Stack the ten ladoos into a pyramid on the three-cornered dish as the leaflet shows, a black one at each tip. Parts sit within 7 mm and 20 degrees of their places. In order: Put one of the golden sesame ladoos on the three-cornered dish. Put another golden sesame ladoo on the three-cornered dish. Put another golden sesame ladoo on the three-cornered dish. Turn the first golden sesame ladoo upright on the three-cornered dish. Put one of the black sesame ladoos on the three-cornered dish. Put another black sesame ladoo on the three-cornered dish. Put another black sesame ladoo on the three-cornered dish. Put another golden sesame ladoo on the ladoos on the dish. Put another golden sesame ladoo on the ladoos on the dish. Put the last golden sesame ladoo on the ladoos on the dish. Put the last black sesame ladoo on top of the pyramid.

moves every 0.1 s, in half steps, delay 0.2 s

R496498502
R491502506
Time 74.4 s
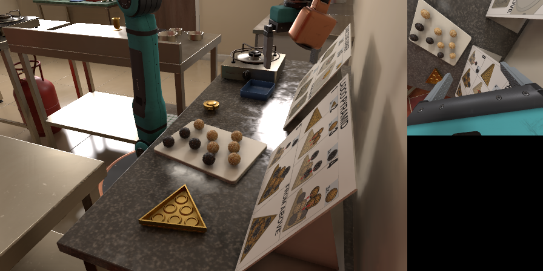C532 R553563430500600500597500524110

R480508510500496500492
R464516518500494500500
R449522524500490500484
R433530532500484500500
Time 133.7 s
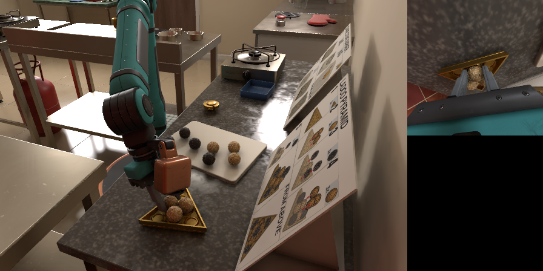C532 R481628381532593481565493576034

hold
hold
R499494502
R496488502
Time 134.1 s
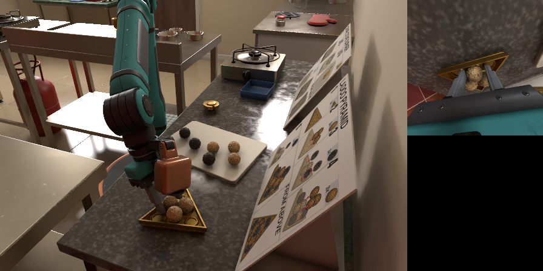C532 R481628381532593481565493576044

R492478504
R491472506
R490466507
R488464509
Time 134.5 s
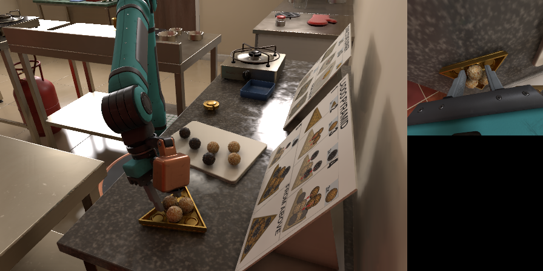C532 R480626381532593481565493576044

R488464509
R488466509
R492476507
hold
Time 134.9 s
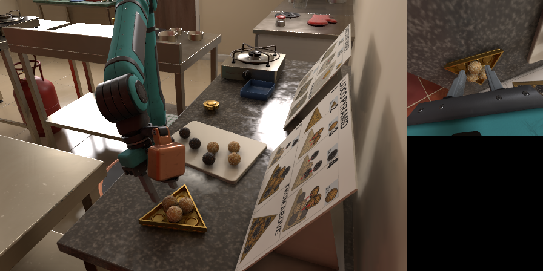C532 R478620382532593481565493576044

hold
hold
R498492513
R497486528500498503506
R494482548502498507500
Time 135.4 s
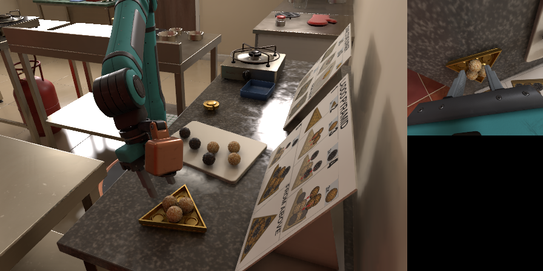C532 R477618383532593481565493576044

R493482565504500508500
R493484582507500510500
R496484595508500513500
R494486604510498517500
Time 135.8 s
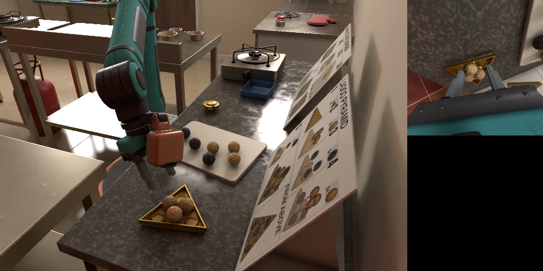C532 R476616389529594482565494576050

R495488609511498518500
R495492612513498520500
R496496615513498520500
R496498615513498520500
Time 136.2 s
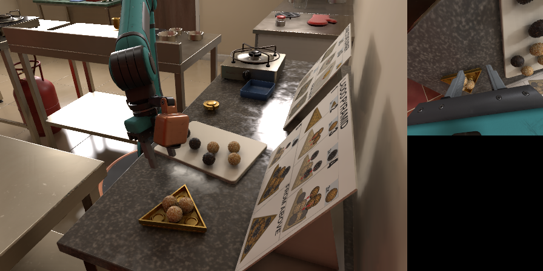C532 R476614406521597487565496576050

R493500612512498517500
R495502606511498516500
R497508600509498514500
R499516587509498512500
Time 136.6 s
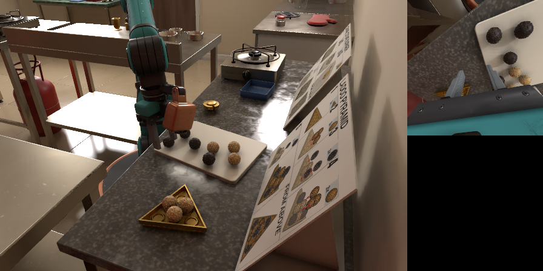C532 R475613426509599494564499577050

R498524572508500509500
R499532544
R499536522503500502500
R500534507
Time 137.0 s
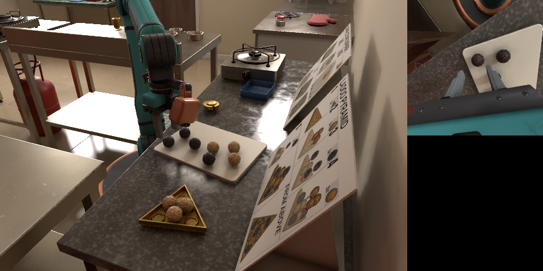C532 R474616441502600499564500577050

R499532502
R500526500
R500524500
R500518500
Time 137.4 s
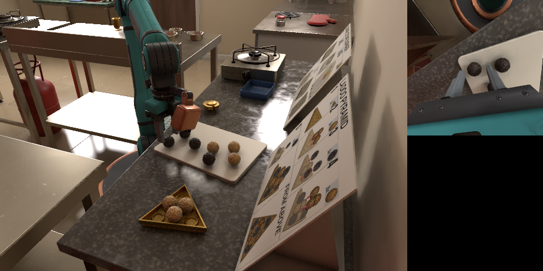C532 R474622444501600500564499577050

R500512500
R500506500
hold
R499500502
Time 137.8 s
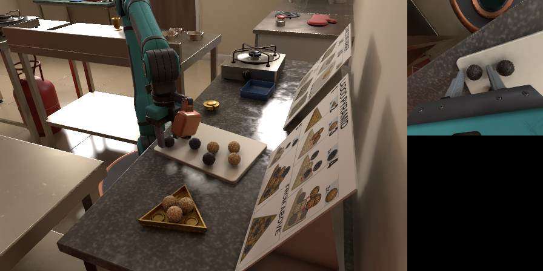C532 R474626444501600500564499577050

hold
hold
R499498502499500502496
hold
R500498503500500500496
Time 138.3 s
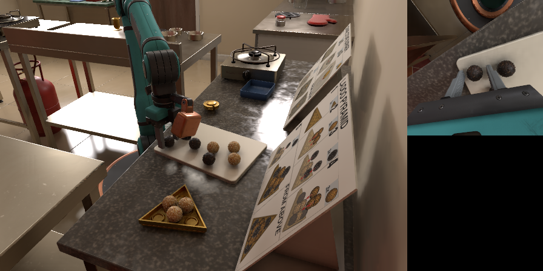C532 R474626444501600500564499577050

hold
R500498500500500500496
R500498500
R500500500500500500496
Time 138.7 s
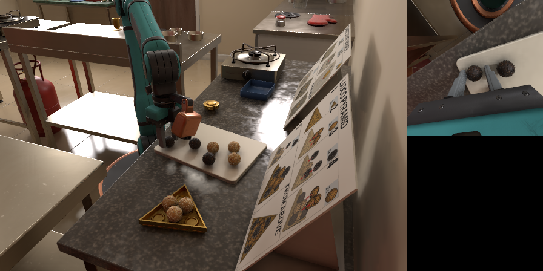C532 R474626444501600500564499577038

hold
R499500502500500500496
hold
hold
hold
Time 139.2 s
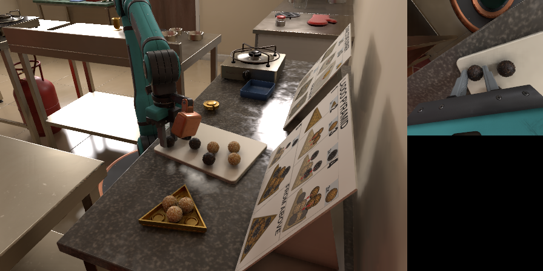C532 R474626444500600500564500577034

R499490502
R499478502
R500464500
R502454497
R506450482
R510452460
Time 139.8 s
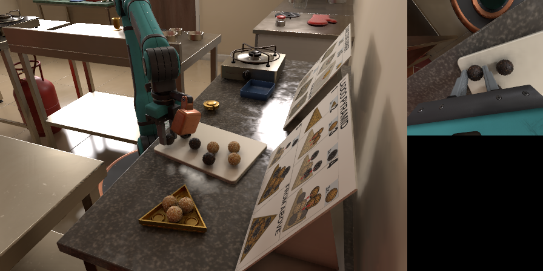C532 R474624444500600500564500577034

R515462436
R521472423
R522480414
R522482411
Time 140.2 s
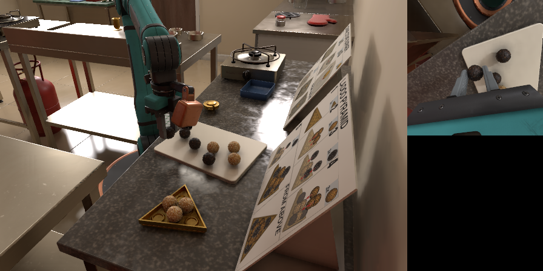C532 R476616438500600500564500577034

R522484411
R522486414
R522488414
R521490413
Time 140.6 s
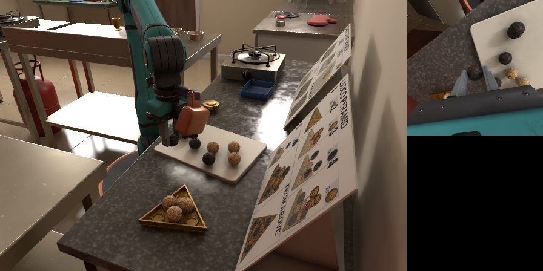C532 R480612423500600501564499577034

R522494411
R525498411
R524500413
R521502413
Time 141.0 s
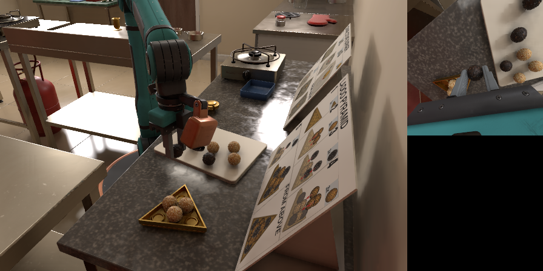C532 R483611407500600501564499577034

R520504414
R522504414
R522506414
R520508414
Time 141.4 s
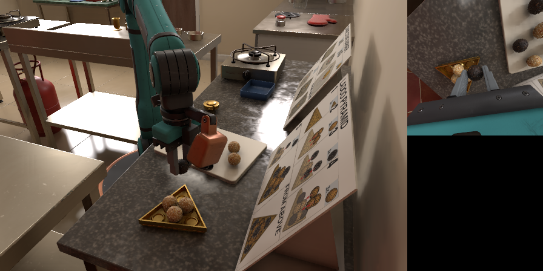C532 R487612392500600501564499577034

R518512420
R516518429
R511528453
R505538476
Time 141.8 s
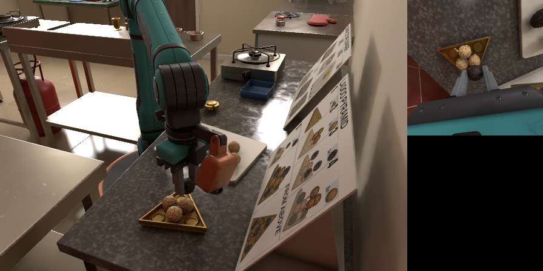C532 R491613376500600501564499577034

R502538494
R500534500
R500530503
R500526503
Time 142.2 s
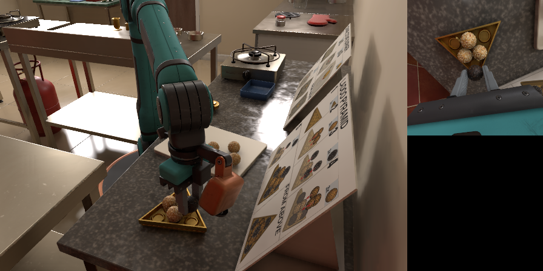C532 R493619370500600500564500577034

R500522503
R500518500
R499514502
R499510502
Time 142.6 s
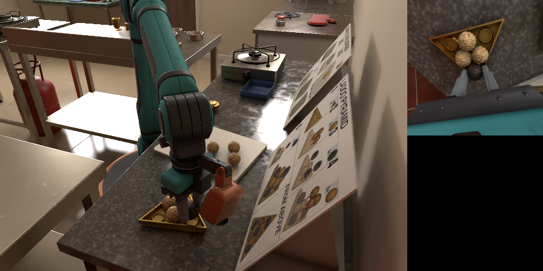C532 R493624370500600500564500577034

hold
hold
hold
R499496502500500500515
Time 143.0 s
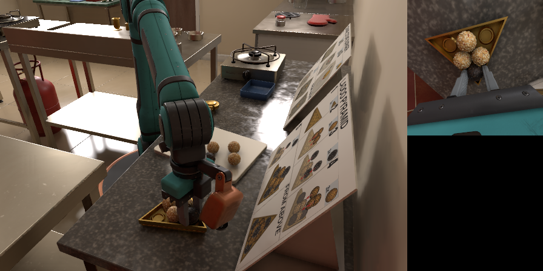C532 R493627370500600500564500577034

R499496502500500500510
hold
hold
hold
